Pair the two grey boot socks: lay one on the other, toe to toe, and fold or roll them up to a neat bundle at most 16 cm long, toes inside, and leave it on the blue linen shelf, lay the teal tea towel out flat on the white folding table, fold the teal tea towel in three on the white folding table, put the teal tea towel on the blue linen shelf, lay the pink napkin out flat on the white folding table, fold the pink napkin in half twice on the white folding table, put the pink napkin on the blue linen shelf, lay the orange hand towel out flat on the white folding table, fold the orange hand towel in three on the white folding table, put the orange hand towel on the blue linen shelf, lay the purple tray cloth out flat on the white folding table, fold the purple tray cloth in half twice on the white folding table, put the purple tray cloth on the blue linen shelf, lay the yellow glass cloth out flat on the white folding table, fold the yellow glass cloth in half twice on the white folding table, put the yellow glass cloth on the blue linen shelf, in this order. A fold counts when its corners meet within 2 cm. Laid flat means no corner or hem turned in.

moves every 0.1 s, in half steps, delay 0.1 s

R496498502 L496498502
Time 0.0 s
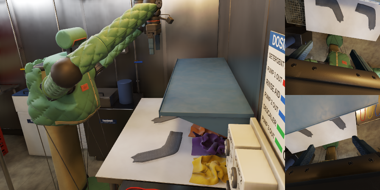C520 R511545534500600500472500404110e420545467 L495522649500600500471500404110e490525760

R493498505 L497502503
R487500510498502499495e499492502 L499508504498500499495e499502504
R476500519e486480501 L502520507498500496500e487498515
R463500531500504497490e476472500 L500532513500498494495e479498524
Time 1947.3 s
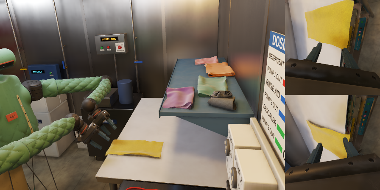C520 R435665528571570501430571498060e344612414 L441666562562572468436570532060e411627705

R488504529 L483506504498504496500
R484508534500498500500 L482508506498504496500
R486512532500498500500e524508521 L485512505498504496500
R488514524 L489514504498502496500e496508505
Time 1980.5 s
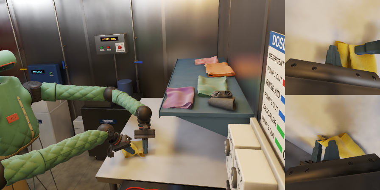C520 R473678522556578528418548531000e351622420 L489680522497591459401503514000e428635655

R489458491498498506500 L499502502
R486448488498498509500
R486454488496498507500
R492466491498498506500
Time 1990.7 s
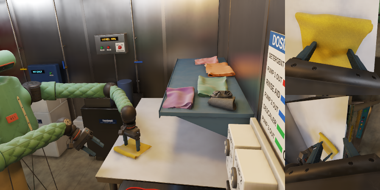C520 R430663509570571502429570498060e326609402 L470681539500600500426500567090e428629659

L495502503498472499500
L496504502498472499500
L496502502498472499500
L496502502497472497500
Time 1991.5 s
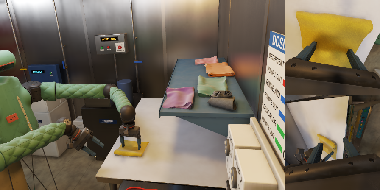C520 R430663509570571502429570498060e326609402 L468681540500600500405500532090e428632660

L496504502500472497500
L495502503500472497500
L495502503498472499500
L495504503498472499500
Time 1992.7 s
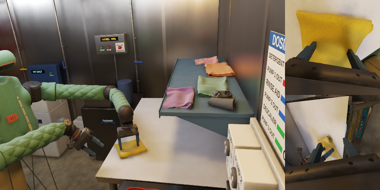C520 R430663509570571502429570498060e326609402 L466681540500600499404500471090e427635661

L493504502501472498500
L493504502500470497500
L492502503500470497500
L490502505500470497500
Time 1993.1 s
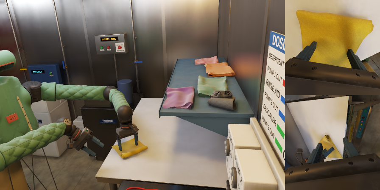C520 R430663509570571502429570498060e326609402 L465681541500600499412500452090e427636661

L490504505501470498500
L490502505501468498500
L489502504501468498500
L489504504501470498500
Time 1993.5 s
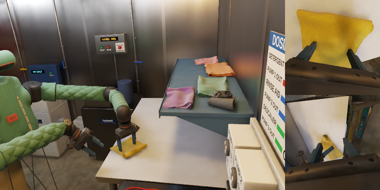C520 R430663509570571502429570498060e326609402 L463681541501600499426500433090e426638662

L488504505500472500500
L488504505498474499500
L488502505501474498500
L485502505501474498500
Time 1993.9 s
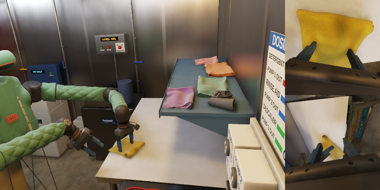C520 R430663509570571502429570498060e326609402 L461681542500600499441499419090e426640663

L485504505501478498500
L482502509501478498500
L475502510501480498500
L471504512503480500500
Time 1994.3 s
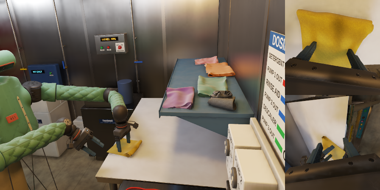C520 R430663509570571502429570498060e326609402 L458681543501600499456500410090e425641665

L468504512503482500500
L470504511502486501500
L477504509500490500500
L486502507501494498500
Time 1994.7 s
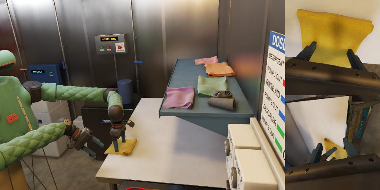C520 R430663509570571502429570498060e326609402 L452681545501600499468499405090e424643667

L493502505503496500500
hold
hold
hold
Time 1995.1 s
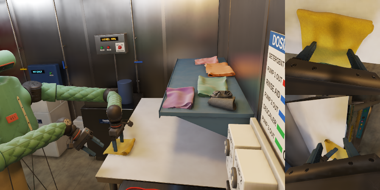C520 R430663509570571502429570498060e326609402 L450681545501600499472499404090e424643668

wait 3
L497504503
L497504503503498500500
L497502503503496500500
L495502503501496498500
L495504503501496498500
hold
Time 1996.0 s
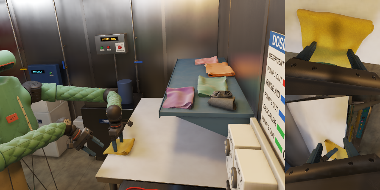C520 R430663509570571502429570498060e326609402 L450681545501600499474500403090e424643668

L497502503502498501500
hold
hold
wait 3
L500488503
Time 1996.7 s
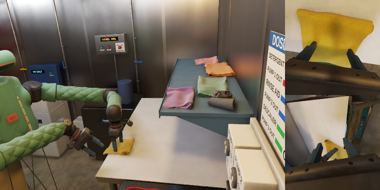C520 R430663509570571502429570498060e326609402 L450681545501600499475499403090e424644668

L500470503503500500500
R499496504 L500454503
R499494504 L499450504503502500500
R499494504 L499460504503504500500
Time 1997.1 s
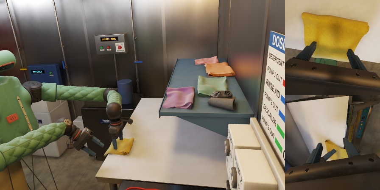C520 R430663509570571502429570498060e326609402 L450676545501600500475501403090e425641667

R500494506498500499500 L500470506503506500503
R499496507 L499478507503510500500e505478494
R499498507 L498482509504514498497e507464495
R499500507 L498484512507518498500e507454498
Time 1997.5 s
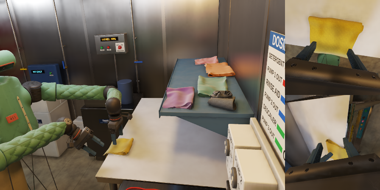C520 R431662510571571501429571498060e327609403 L450669546501600503470503404093e426636667

L497486513508522497492e507450498
R499498507 L496486517510526495500
R499498507 L496486520510530495497
R501496508 L496486520510532495500e501478498
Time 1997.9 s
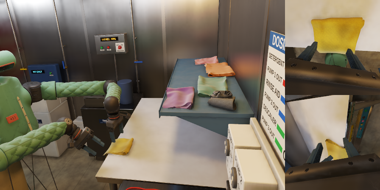C520 R431663511571571501429571498060e328609403 L450667549505600508456509411085e427626668

R501498508 L494486519511534493500e502464501
R499498510 L493488518511534493500
R498500509 L491490516509534492496
R501498508 L493492515508534491500e500484503
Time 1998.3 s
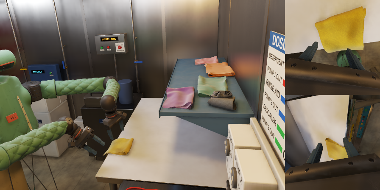C520 R431663513571571501429571498060e329609404 L449664553512598514435518426082e427619670

R501498508e512506508 L494494516509534489500
R501496508 L494496516508532491500
R501492508 L494494513506530490496
R498502509 L494500513505528491500
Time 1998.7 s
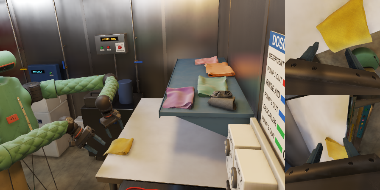C520 R432662514571571502429571498060e331608405 L448663555523596516421528446078e426614673

R501498508 L494496510505526491500
R502498510 L494498510506526490500
R501498511 L494500510505528488496
R501500511 L494498510503530487500
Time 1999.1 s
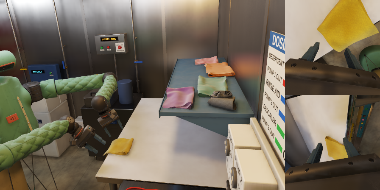C520 R432663516571571501429571498060e332609406 L447664558533593514414536464074e425613676

R501500514 L492498512503530487500
R501498514 L491500511503530487500
R500498516 L492500512502532486497
R500498516501500498500 L494498510502532486507
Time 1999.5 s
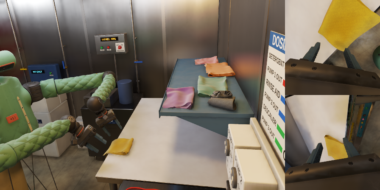C520 R432663518571571501429571498060e335609407 L446664560544589508412545486070e423612681

R500500516 L492498509500532484500
R501500514 L492498509500530484500
R501498514 L491498508499528486496
R501498514 L492498509498528487500e484504537
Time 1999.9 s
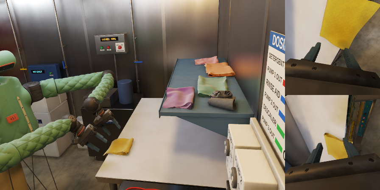C520 R433664521571570502430571498060e337610409 L444664562555584497417555507067e420612689

R501498514498500499500 L492500509498528487495
R498498514 L492498509496526489500
R498500514 L492500506496524489500
R500498513 L493498505496522489500
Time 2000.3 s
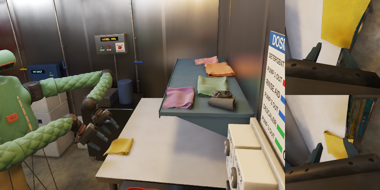C520 R433664524571570501430571498060e340610411 L443665564560578484425562522062e416613698

R501498511501500498500 L493498505497518492500
R501498508 L495498503497514495500
R499500504 L495498503497512495503
R497500503 L496498502498510496500
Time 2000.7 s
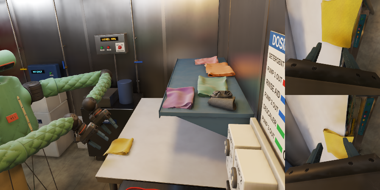C520 R434664527572570502430572498060e342611413 L442665565562574473433567530062e413614704

R499498502 L497498500500506497500
L497498500498502499495
hold
L498498499500500500500
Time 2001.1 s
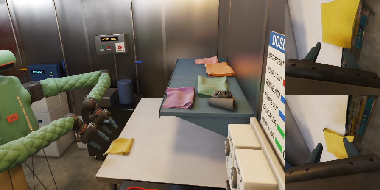C520 R434664527572570502430572498060e342611413 L442665565562572469436569533065e411615707

hold
hold
L496496499
hold
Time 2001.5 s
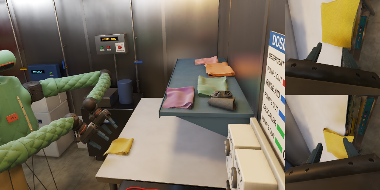C520 R434664527572570502430572498060e342611413 L442665565562572469436569533060e411615707

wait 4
R497498497 L497498497
hold
L497498497
hold
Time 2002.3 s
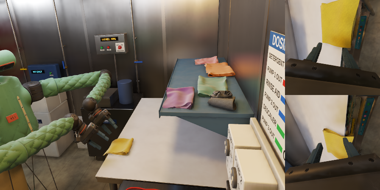C520 R434664527572570502430572498060e342611413 L442665565562572469436569533060e411615707

hold
R493498505 L496498499
R491500513500498500500 L491498498498502499500
R489504522 L487502500498504496500
R490506531499498502500e526504519 L484506500498504496500e499506502
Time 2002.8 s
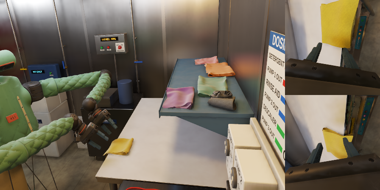C520 R433665528572570502430572498060e343611413 L441666565562572469436570533060e411616707

R489510535 L482508500498502496500
R490512533 L482510500497502495500
R491520526502498501500 L484516500
R494518519502498501508 L490510499498502499508
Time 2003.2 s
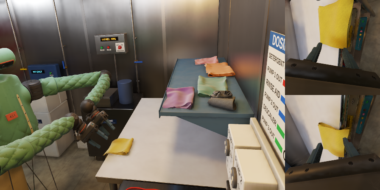C520 R432667535571570502430571497060e348613417 L438668565564569466439572533060e411617708

R494524508 L494518498
R494530500500500500522e505516504 L498528496500500500516
R500536497 L500536494e505522491
R505538497500500500509 L501536496500500500508
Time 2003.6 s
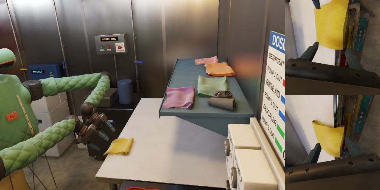C520 R431673538571571503429571497081e350616419 L437673565564569465440573533082e410621708

R508532497 L504532498
R508528494 L507528498
R514514493500500497500 L514514496500500497500
R519506493 L519504493498500496500
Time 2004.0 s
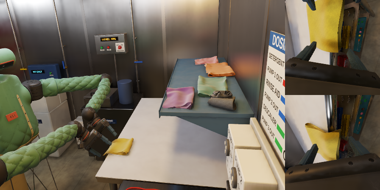C520 R433681537571571503429571497090e350620420 L439680564564569465440573533090e410624707

R526502491501500496500 L526500491498500496500
R532502488500500494500 L529500491498500496500
R526500488500500494500 L526500491497500495500
R518498491500500494494 L519498493497500495494e505502494
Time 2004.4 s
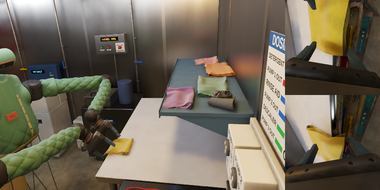C520 R439683535573569503431573496090e350622420 L444682563566567464442575532090e411626706

R505492494500500494500 L508492497497500495500
R497484497501500496482 L498484499498500496482
R493476499501500496500 L493478499498500496500
R494474498501500496488 L500470500497500495487
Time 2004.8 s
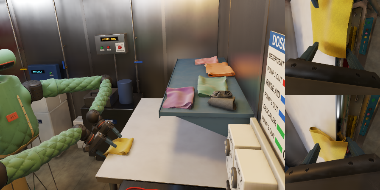C520 R441682534575566503434575496072e350623419 L446682562567564463444577531073e411626706

R491480498501500496500e497492497 L499478502
R490480497500500497489 L497482503500500497489
R491482498 L492484503
R490486499500500500491 L490486502500500497491
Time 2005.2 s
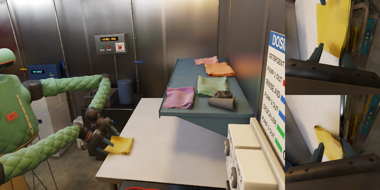C520 R440677534576564503436577497049e349620418 L446677563569562462445578530049e410624708

R492488501 L492488501
R493492499500500500493 L493492502500500500492
R494496498
R494498498500500500494 L496498502500500500494
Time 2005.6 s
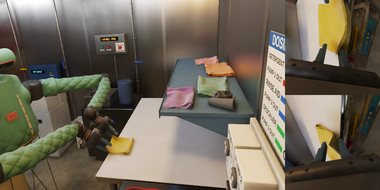C520 R438675534576564503436576497033e348619418 L445675563569562462446579529033e410623708

R496502499 L494502500
R496506499501500498493 L494504500500500500493
R496506499 L494506500
R494506498500500500490 L494506500501500498489
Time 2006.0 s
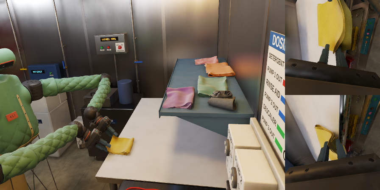C520 R438676534577564504436577497020e348620418 L444676564569562462446579529020e410624709

R492506501500500500489 L493506502
R490506499500500500495 L490506502500500500495
R490506499 L492506503
R491506498 L493504502
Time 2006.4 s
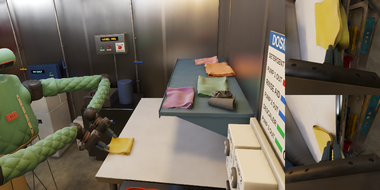C520 R437678534577564504436577497005e347621417 L443678564569562462446579530003e409625709

L494502500
hold
R498500499500500500490
hold
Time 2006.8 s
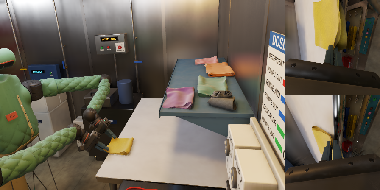C520 R436679534577564504436577497006e347622417 L443679565569561462446579529003e409626710

hold
R496500499
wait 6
R500498500500500503515 L500496497500500500514
R501496498499500504513 L503494497500502500516
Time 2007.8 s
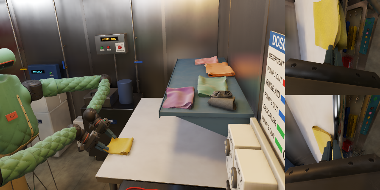C520 R436679534577563504437577497005e347623417 L443679565569561462446579529003e409626710

R504494498 L505490494
R507488498500502503512 L505488494502500501514
R504488498 L505488494
R503488500500500500520 L502486494500500500508
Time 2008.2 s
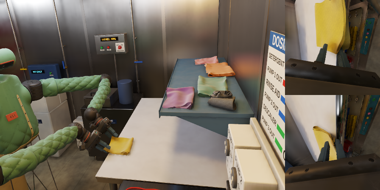C520 R438678533576565503435576497018e348621417 L444678564568562462446578530030e409625709

R500488500 L498486496
R496488502500500500507 L494488498500500500507
R493490502 L490490499
R492492503500500500507 L487490500502500501507
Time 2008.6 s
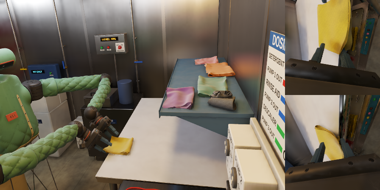C520 R438676534576565503435576497045e348620418 L444675563568562462446578530045e410624709

R489490504 L486490501
R488490505500500500508 L486492501500500500508
R488492505e506494505 L486494504500500500500
R488492505500500500510 L486494504502500501511e503494497
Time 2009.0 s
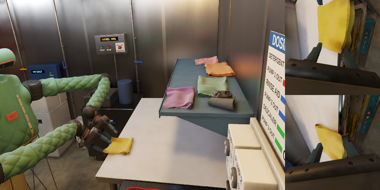C520 R436674535576565503435576497060e348620418 L442674564568563462445578530060e409623709

R488494505 L486494501
R488496505500500503512 L483496499502500501511
R486498504 L482500500502500504500
R486496504500500503508 L484498500502500504508
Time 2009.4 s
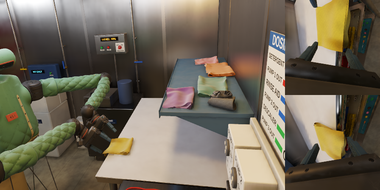C520 R434674536575566503434575497082e349618418 L439674564567564463444577531082e409622709

R486498504499500504500 L487496500503500503500
R489500504500500503505 L490498499502500501506
R492506501 L496504499
R496512499500500500505 L498512499502500501505
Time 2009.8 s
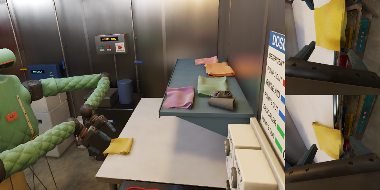C520 R432674537574568503432574497095e350618419 L437674565566566463443575532096e410622709

R498520499 L500520497
R498528499500500497504 L500528497500500500503
R498532499 L498532499
R500530500 L497530500
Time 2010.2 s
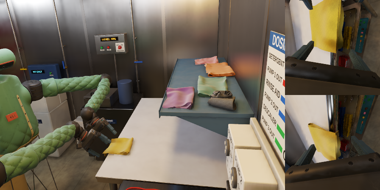C520 R432680537574567503433574497104e349621419 L437680564566566464442575532104e410625708

R502522501 L498522499
R499516502 L498514499
R497508500 L498508499
R497500500501500498504 L498500499500500500504
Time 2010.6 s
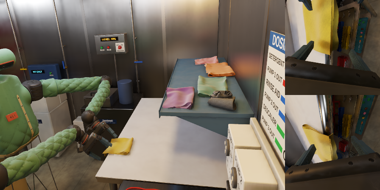C520 R432685537574567503433574497104e350625420 L438685564566566463442575532104e410628708

Re503498503
R498498499500500500497 Le504496495
hold
L497496500501500498497
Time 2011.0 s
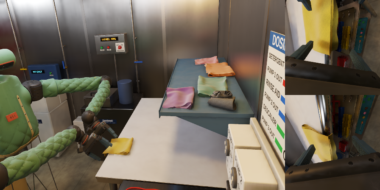C520 R432685537574567503433574497107e350625420 L438685564565566463442575532108e410628708

hold
L497498497500500500507
hold
hold
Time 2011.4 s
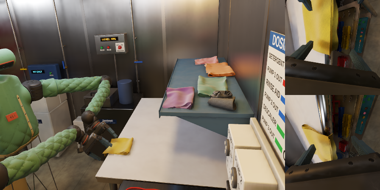C520 R432685537574567503433574497105e350625420 L438685564566566464442575532108e410628708

hold
R500496497 L501498498
R503496497 L504498495
R505498497500500497500 L507498495
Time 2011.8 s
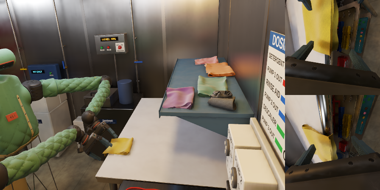C520 R433685537574567503433574497105e350625420 L438685564566566464442575532105e410628708

R508500497 L510500495498500499500
R511500496 L510500495
R510498498 L508502494
R505502497 L505504494
